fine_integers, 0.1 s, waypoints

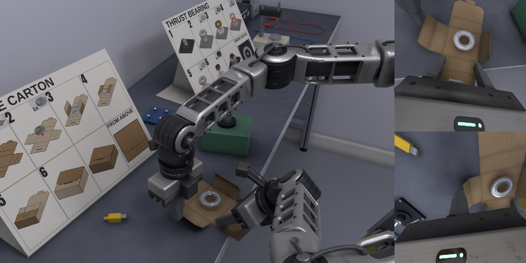R 530 24 39, 1 0 -100, -56 -83 -1, 0. L 413 -17 17, 55 -39 -74, -57 -82 0, 66. Base. Camera 418 593 658, 10 -81 -57, -99 -12 0
52968,2389,3898,-29954,9270,-106,0,41301,-1692,1680,26154,-8194,10171,6575,0,0,0

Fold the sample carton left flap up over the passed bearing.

52922,2352,4286,-29982,9414,-8,0,41416,-1585,1336,26261,-8160,10042,6586,8,39,5
